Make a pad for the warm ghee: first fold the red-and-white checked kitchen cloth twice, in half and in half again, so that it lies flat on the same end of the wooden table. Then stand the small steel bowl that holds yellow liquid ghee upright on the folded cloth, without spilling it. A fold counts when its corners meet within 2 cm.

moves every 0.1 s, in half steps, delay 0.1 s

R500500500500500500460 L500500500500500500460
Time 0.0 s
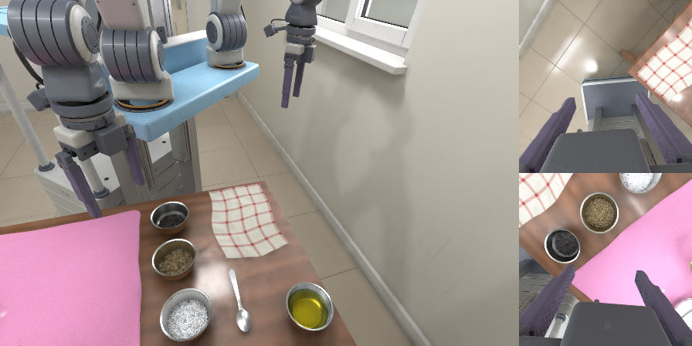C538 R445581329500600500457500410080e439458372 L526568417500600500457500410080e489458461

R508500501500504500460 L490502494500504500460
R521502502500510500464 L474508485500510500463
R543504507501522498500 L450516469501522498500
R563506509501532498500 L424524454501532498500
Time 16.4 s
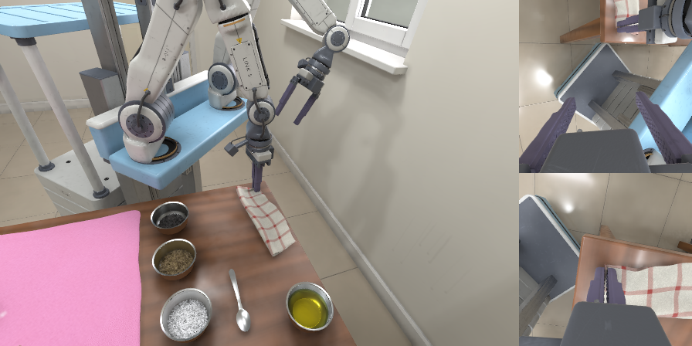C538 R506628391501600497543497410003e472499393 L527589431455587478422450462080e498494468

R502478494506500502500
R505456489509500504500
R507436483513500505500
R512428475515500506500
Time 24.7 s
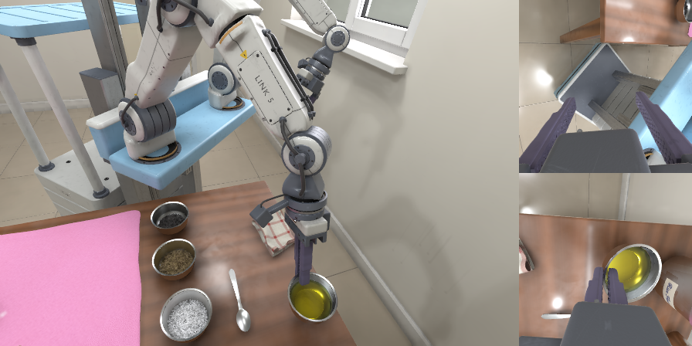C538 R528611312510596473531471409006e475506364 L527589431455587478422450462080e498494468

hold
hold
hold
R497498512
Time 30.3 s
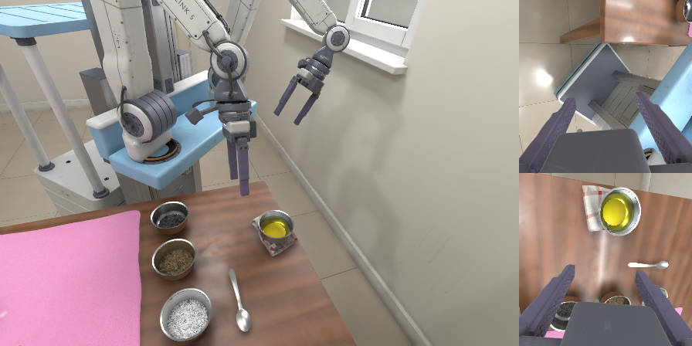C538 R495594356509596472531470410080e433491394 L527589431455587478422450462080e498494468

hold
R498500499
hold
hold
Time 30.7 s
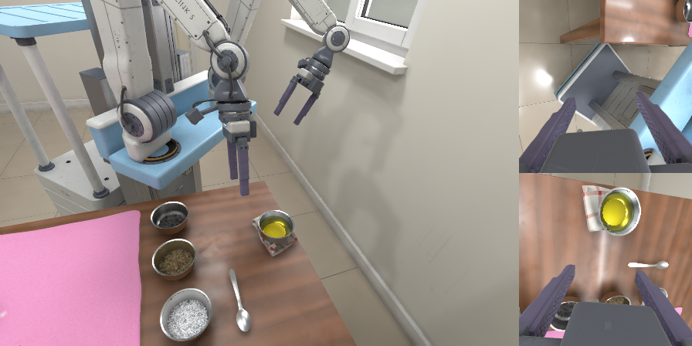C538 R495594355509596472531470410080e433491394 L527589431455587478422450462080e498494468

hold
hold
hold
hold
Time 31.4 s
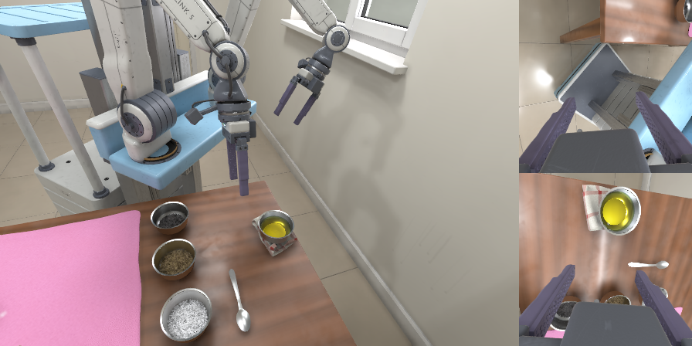C538 R495594355509596472531470410080e433491394 L527589431455587478422450462080e498494468

done
